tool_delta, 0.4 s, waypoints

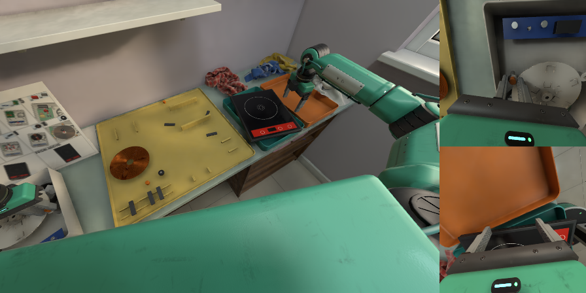R 349 476 576, 0 100 0, 26 0 -96, 100. L -556 501 91, 0 100 0, -86 0 -52, 21. Base. Camera 1361, 0 83 55, 100 0 0

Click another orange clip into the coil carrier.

R500500500500500500500 L499497480500500500500 B500500500
